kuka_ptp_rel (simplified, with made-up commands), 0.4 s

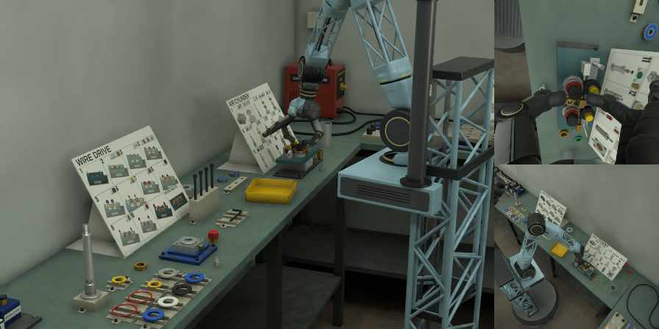R joints -2 18 -27 129 27 30 -61, 548 -165 111, 15 4 -99, 95 26 16, 31, tips 0 -29 158, 30 124 157, 0 26 160, -30 122 159. Torso joints 480. Base. Camera -812 2098 809, 55 -78 -28, -82 -57 -1

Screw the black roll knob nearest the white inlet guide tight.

PTP_REL {A1 8.28, A2 1.62, A3 8.79, A4 -3.44, A5 -6.08, A6 5.42, A7 -31.42}
GRIP(26.4)
SET_thumb({thumb_x 0.0, thumb_y 4.5, thumb_z -0.1})
SET_middle({middle_x 0.0, middle_y -4.2, middle_z -0.8})
SET_ring({ring_x 0.0, ring_y -1.8, ring_z 1.6})
